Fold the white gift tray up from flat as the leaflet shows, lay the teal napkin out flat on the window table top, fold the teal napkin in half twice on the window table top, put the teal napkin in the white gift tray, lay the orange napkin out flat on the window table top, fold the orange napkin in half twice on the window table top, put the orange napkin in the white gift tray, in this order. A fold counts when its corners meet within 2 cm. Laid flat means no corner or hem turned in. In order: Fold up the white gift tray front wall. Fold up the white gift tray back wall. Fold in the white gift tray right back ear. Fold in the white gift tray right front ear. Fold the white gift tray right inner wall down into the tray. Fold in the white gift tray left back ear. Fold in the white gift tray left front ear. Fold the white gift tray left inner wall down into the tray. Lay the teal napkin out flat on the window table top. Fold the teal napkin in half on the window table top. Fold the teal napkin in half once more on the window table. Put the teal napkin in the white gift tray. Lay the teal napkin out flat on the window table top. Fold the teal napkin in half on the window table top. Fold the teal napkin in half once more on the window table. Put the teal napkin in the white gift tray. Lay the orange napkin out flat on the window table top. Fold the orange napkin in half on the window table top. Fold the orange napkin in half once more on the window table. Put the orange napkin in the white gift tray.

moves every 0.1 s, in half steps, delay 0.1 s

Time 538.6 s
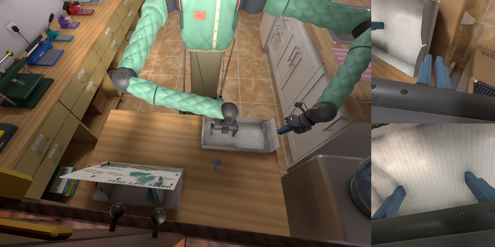C557 R539712369501600500599499489110e420632405 L607695359455589505589545490016e706614455

L472492506499500487507
L472494506498500484500
L472496506499500482500
L481498503
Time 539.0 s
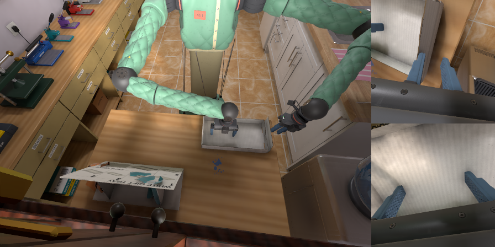C557 R539712369501600500599499489110e420632405 L601693360465594504593535489030e703614450

L493498501
hold
L497498503498500499500
hold
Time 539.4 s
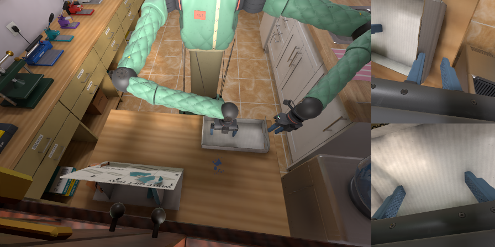C557 R539712369501600500599499489110e420632405 L599693360470595504595531489030e702614448

hold
L495498502500500496505
L490498503501500492510
L488500504499500491500
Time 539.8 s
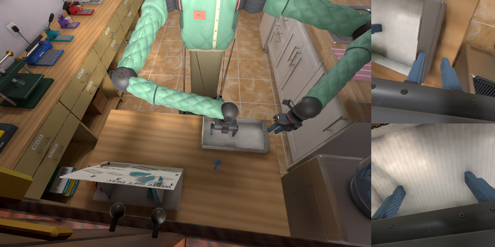C557 R539712369501600500599499489110e420632405 L599694360471596503595529489033e702614447

L488502504499500491500
L488504504499500493500
L488508504500500496500
L488510504
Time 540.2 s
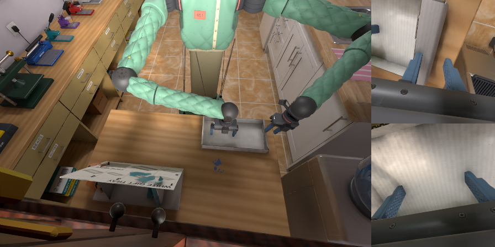C557 R539712369501600500599499489110e420632405 L597694360477597502597523489040e700614444

L488510504501500498500
L490510503
L494512504
L494512504500500500500
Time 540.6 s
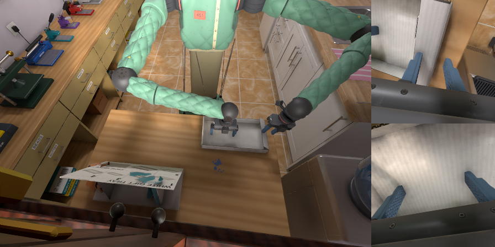C557 R539712369501600500599499489110e420632405 L594697361478597502597522489040e699616442

L497512503501500503495
L497510503500500506500
L497508503499500508500
L497508503501500509500
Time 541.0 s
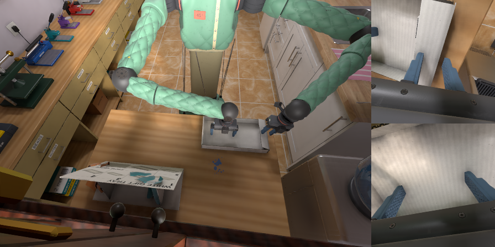C557 R539712369501600500599499489110e420632405 L593699361475597503596525489035e699617443

L497508501501500507500
L497506501500500504500
hold
hold
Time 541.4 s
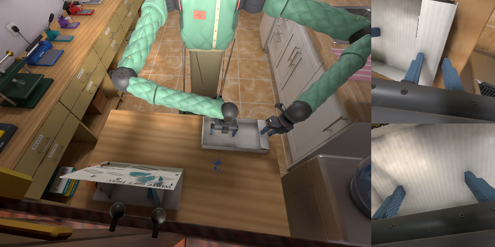C557 R539712369501600500599499489110e420632405 L593701361470595503595530490035e699618444

hold
L496502500500500494496
L491508501498500488500
L490512503498500484500e479502468
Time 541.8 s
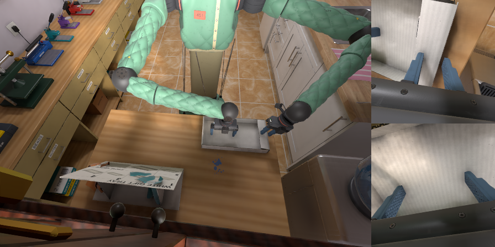C557 R539712369501600500599499489110e420632405 L593701361471596503595529490031e699618443

L495514502497500480496
L497514501498502478500
L497516501496502477500
L498516504497500480500
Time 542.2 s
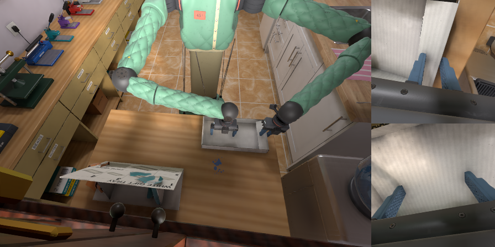C557 R539712369501600500599499489110e420632405 L592704361484599502598516489027e695618438

L498514504497500480500
L501512503498500484500
L499506502498500488500
L499504502
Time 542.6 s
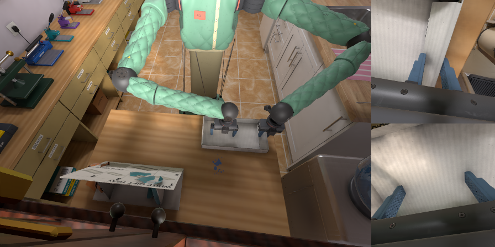C557 R539712369501600500599499489110e420632405 L592707361498600500599502488028e692619433

hold
hold
hold
L502498501500500500494
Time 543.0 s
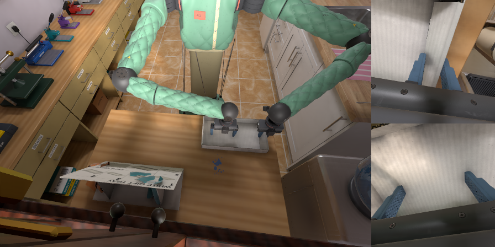C557 R539712369501600500599499489110e420632405 L592708361500600500599500488027e691619432

L504500502500500500490
L504498500500500500489
L499498502500500500493
L502498501
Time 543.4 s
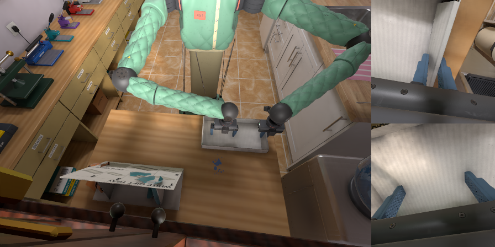C557 R539712369501600500599499489110e420632405 L593708361500600500599500489017e692619433

L504496502500500500492
L504496502
L504498502499500497493
L502498501500500496494
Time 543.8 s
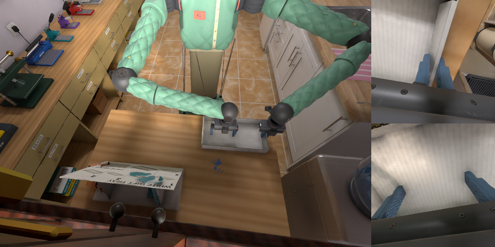C557 R539712369501600500599499489110e420632405 L594708361499600500599501489012e692619434

L500498500500500496495
L499498502499500497495
hold
hold
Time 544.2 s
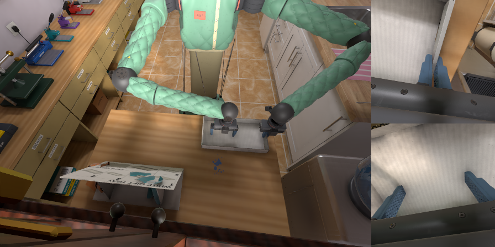C557 R539711369501600500599499489110e420632405 L594707361500600500599500489006e692618434

L497500503
L497502503
L495504502500500500506
L495508502
L495512502
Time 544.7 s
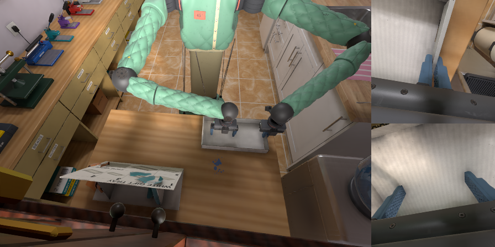C557 R539712369501600500599499489110e420632405 L594708361501600500599499489006e692619434

L497514503
L497514503500500500506
hold
hold
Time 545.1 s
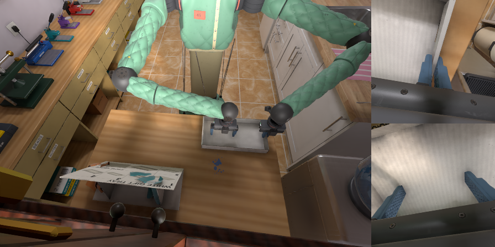C557 R539712369501600500599499489110e420632405 L594708361501600500599499489007e692619433

hold
hold
L497508503499500502514
L497504503499500502534
L497488501
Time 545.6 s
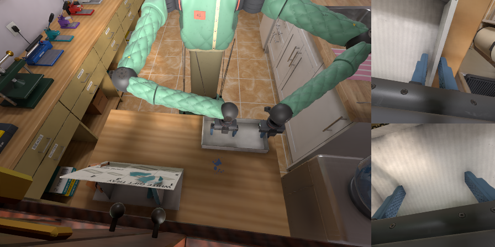C557 R539712369501600500599499489110e420632405 L594709361501600499599499489031e692619433

L497478501e497490492
L497462501
L499446502
L500438500
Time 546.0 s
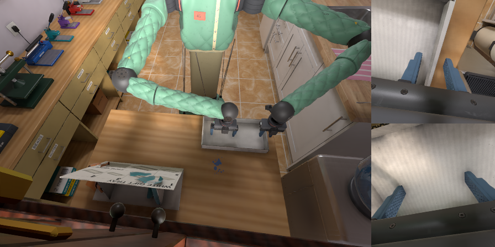C557 R539712369501600500599499489110e420633405 L594704361500600499599499489041e693617434

L497444501
L497466501
hold
hold
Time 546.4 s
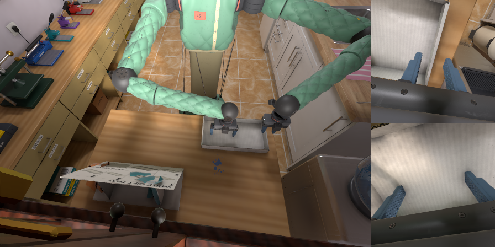C557 R539712369501600500599499489110e420633405 L594695361500600499599499489041e694614435

L497498501
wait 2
L513506501
L524514499
L526516500
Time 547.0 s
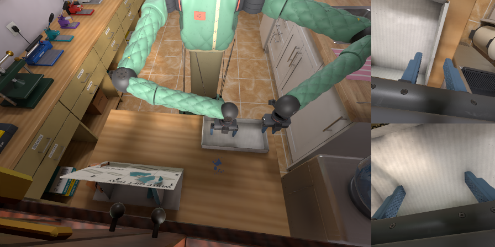C557 R539712369501600500599499489110e420632405 L595695360500600499599499489041e694614435

L517512500
L510512502
L501512503
L498512504
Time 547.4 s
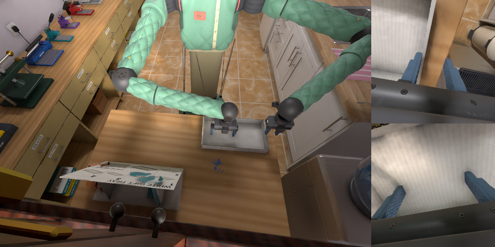C557 R539712369501600500599499489110e420632405 L599699360500600499599500489041e696615437

L497510501e490502487
L497506501
hold
hold
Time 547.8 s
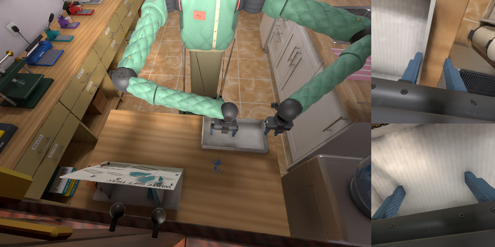C557 R539712369501600500599499489110e420632405 L599701360500600499599500489040e695615437

R498508504 L499488502
R498498504 L498472499501502498505
R496486505 L487464490499508502500
R494478504 L472462478500516506514
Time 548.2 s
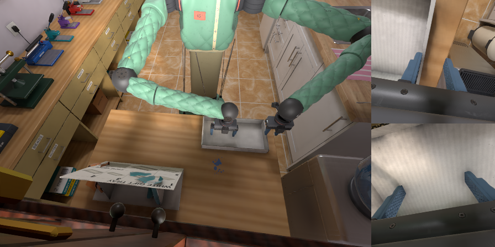C557 R539711369501600500599499489110e420632405 L599699360500600500599500488041e696614437

R483480506 L458454466498524510500
R472490506 L448446453497530512524
R465498505 L444442447499532513500
R467498506 L442446446499534513519e455494445
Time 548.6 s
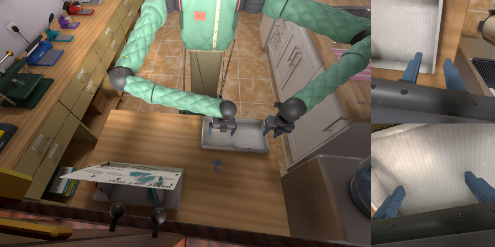C557 R536709369500600500599500489110e417630406 L591690352494600499596506472049e692613432

R467498506 L441460444496534516500
R466498504 L440476446491530516500
R461498506 L439488449487528516500
R453498509 L435490448485530516505
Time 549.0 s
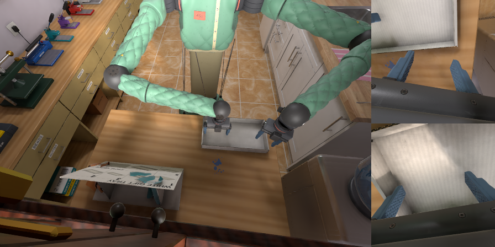C557 R529709370500600500599500489110e411629408 L579682340483599500585515450068e684612423

R437498511 L435494448487530516500e452518454
R420498511 L434494445487530516500
R411498512 L434494445486528518500
R413498512 L434494450486528518504
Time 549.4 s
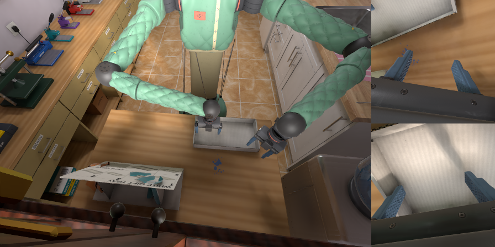C557 R516709371500600500599500489110e399628414 L565680328471595496570518431073e676615415

R416498511 L436494450485528516500
R416498511 L436492450485528516500e441526459
R416500511 L436492450486530518500
R416500509 L434490450486530518504
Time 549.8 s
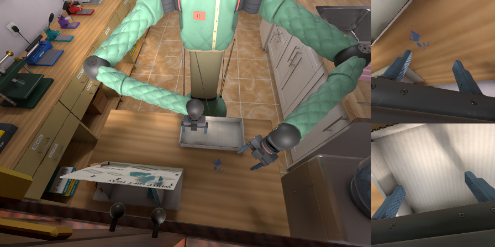C557 R498709373500600500599500489110e385626423 L552680317458591494551518416077e667620408

R420500511 L436492450487528516500
R419498513 L436492450487528516500
R419500513 L437492453487528516500e423530460
R419500513e452490545 L435490452484528517505
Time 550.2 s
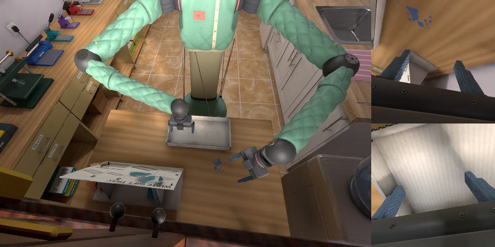C557 R480709375500600500599500489110e372624433 L538678306446584497529515405081e654626401

R417498514 L435490452484528517500
R415494513 L435492452486530518500
R415496513 L438496456488528514500
R417496514 L446494459488524513500
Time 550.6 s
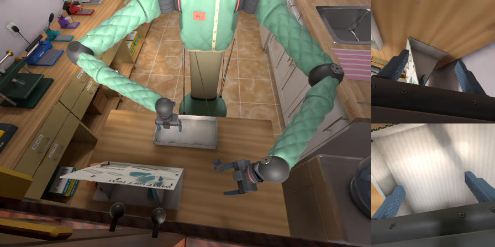C557 R462709378500600500599500489110e360621445 L524677295435576502505508400086e638631394

R415496513 L457492468490520513500
R418496512e466488547 L471496480492514510506
R420496511 L487496490
R420496511
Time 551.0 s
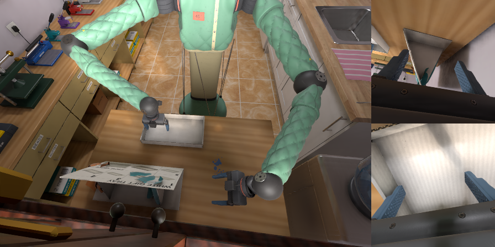C557 R444709380501600500599499489110e351618458 L515677288430571508490501401089e624635389

R422498512 L504496502500500500497
R419498513
R418498512
R419496513e479488541
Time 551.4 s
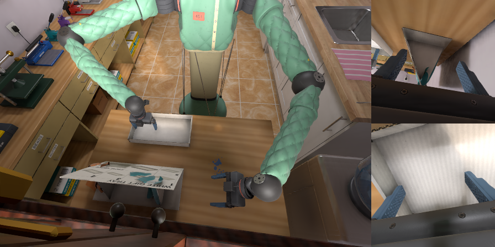C557 R427709382501600500599499489110e343616470 L514676287430571508489500401088e623635389

R421494513 Le477498493
R419494513
R425498510
R432498509
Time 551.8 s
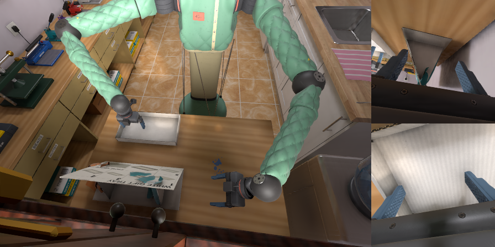C557 R409709385501600500599499489110e338613482 L514676287430571508489500401089e623634389

R448496507
R458496507
R479496504
hold
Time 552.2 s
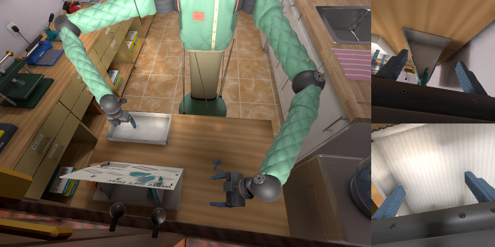C557 R397709386501600500599499489110e335612489 L514676287430571508489500401089e623634389

hold
hold
L501496503
R503496503
R505494504 L503494503
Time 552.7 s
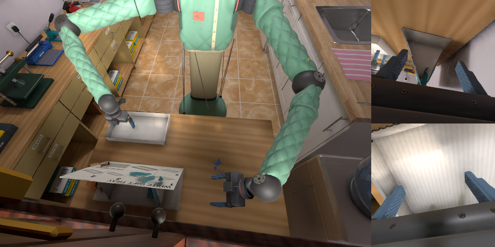C557 R396709386500600500599500489110e335612490 L514677287430571508489500401089e623634389

hold
hold
hold
R507488499
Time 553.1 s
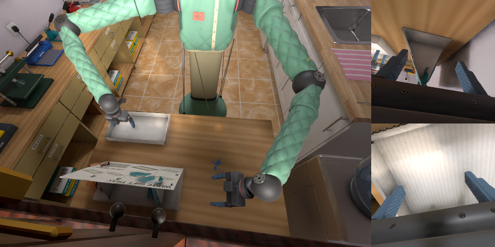C557 R396708386500600500599500489110e335612490 L514676287430571508489500401089e624634389

R512476498
R509458499
R502450501
R492462503
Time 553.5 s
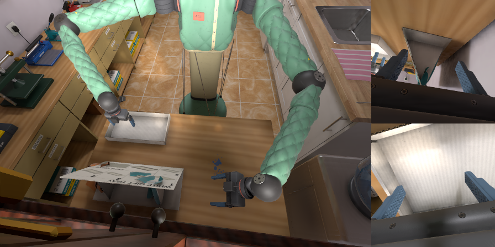C557 R397703386500600500599500489110e335611490 L514676287430571508489500401089e624634389

R485482505e502494494
R486500503
R494510500
R500514500
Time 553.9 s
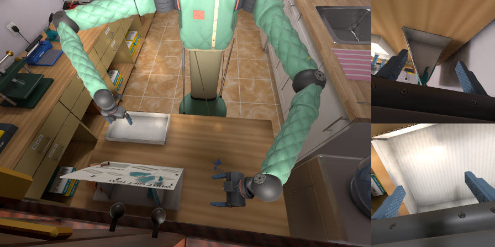C557 R395700386500600500599500489110e334609492 L514676287430571508489500401089e623633389

R502510501 L504496502
hold
L503496503
hold
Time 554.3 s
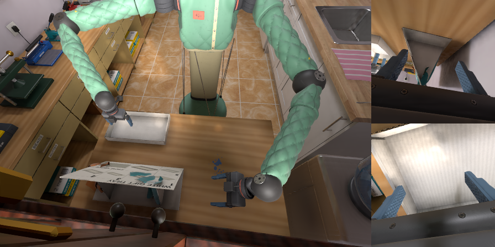C557 R394703386500600500599500489110e335610492 L514676287430571508489500401089e623633389

hold
R504474502
R511450500498500499500
R534434501491500501500
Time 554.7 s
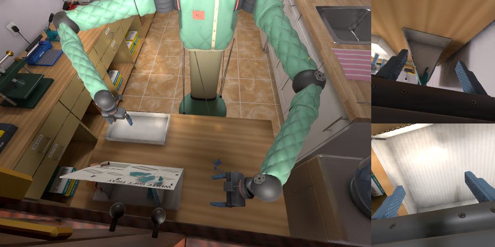C557 R395700386501600500599499489110e335610492 L514676287430571508489500401089e623633389

R559430504484500502500
R575430507481500503500e502486484
R583428508480500503500
R582430510478500502500
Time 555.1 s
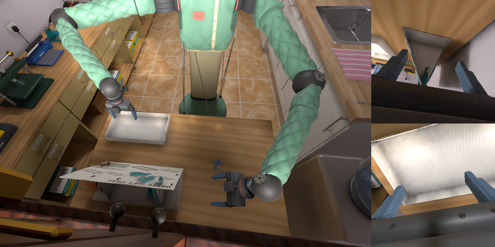C557 R407686387499599488599500489110e334606493 L515676287430571508489500401089e624634389

R581432509477500504500
R581436509478500502500
R581434507478500502500
R576436505480500503500
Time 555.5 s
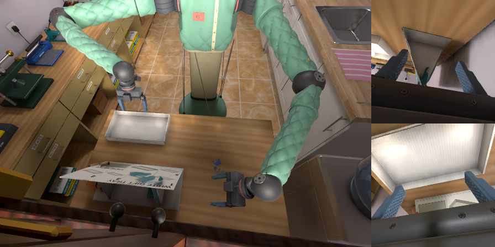C557 R424672388497596472599500489110e335604490 L514676287430571508489500401089e624634389

R572442503480500503500
R559454504484500502500e514490460
R543466506489500500500
R524480505494500500500
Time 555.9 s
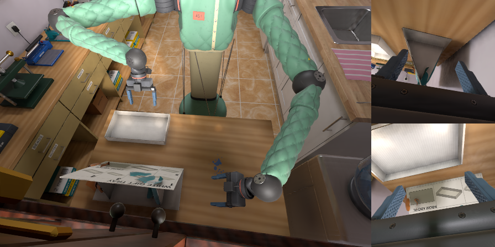C557 R438661389495591460599500489110e337602483 L514676287430571508489500401089e623634389

hold
hold
hold
hold
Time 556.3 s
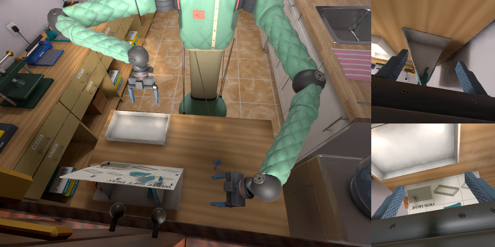C557 R439660389495591458599500489110e337602482 L514676287430571508489500401089e623633389

L504496506 B501499500
L503496508 B503499500
L503498510 B505500500
L503498514 B506500500
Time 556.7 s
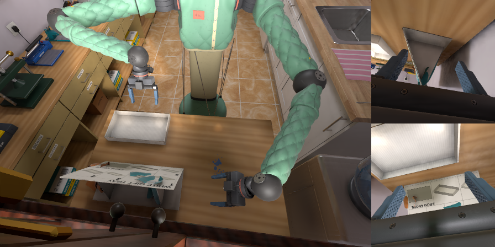C557 R439660388496591458599500489110e337602481 L514676287430571508489500401089e624633388

L506498517 B508500500
L506496522 B510500500
L505496524 B511500500
L504496527 B512500500
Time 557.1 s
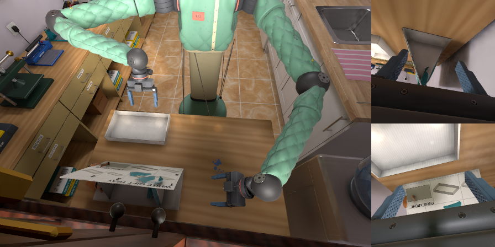C557 R439660384496591458599500489110e337602478 L514676287430571508489500401089e627634386

L505496530 B514500500
L506496533 B515500500
L506498533e510504506 B515500500
L505496535 B516500500
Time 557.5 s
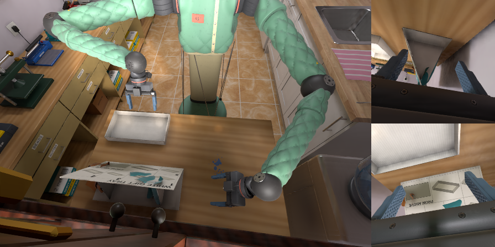C557 R438660379496591458599500489110e336602472 L514676287430571508489500401089e631635383

L508496533 B517500500
L506498533 B517500500
L505496535 B516500500
L505496535 B516500501
